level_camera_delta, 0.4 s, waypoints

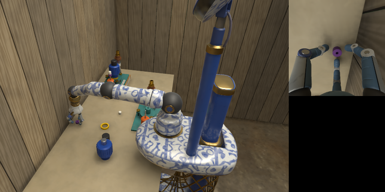R -439 1022 1135, -7 100 1, -77 -6 63, 48, tips 0 -32 147, 28 16 146, -27 16 147. Base. Camera 1042, 2 57 82, 100 -3 0

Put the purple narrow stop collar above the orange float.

R500503500500500500494t500505500i496498500m504498500
